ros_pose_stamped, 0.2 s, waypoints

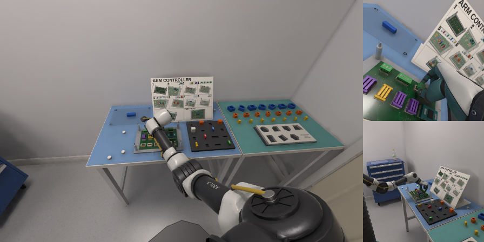R 654 -342 47, 6 -3 -100, 85 -52 6, 3, tips 15 33 124, 16 58 125, 7 45 63, -10 42 56, -22 42 51. Base. Head -36 40. Camera 88 -53 687, 58 -45 -68, -59 -81 3
pose: {position: {x: 0.6538, y: -0.3421, z: 0.0475}, orientation: {x: 0.872, y: 0.489, z: 0.020, w: 0.026}}
gripper: {position: 0.0030}
thumb: {thumb_x: 0.0151, thumb_y: 0.0335, thumb_z: 0.1238}
index: {index_x: 0.0158, index_y: 0.0581, index_z: 0.1251}
middle: {middle_x: 0.0066, middle_y: 0.0448, middle_z: 0.0632}
ring: {ring_x: -0.0101, ring_y: 0.0423, ring_z: 0.0562}
little: {little_x: -0.0219, little_y: 0.0418, little_z: 0.0511}
base: {forward: 0.0000, left: 0.0000, turn_left: 0.000}
head: {pan: -0.627, tilt: 0.697}

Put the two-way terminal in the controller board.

pose: {position: {x: 0.6539, y: -0.3424, z: 0.0454}, orientation: {x: 0.872, y: 0.489, z: 0.020, w: 0.025}}
gripper: {position: 0.0000}
thumb: {thumb_x: 0.0181, thumb_y: 0.0583, thumb_z: 0.1139}
index: {index_x: 0.0206, index_y: 0.0344, index_z: 0.1143}
middle: {middle_x: 0.0065, middle_y: 0.0442, middle_z: 0.0637}
ring: {ring_x: -0.0106, ring_y: 0.0418, ring_z: 0.0567}
little: {little_x: -0.0213, little_y: 0.0414, little_z: 0.0511}
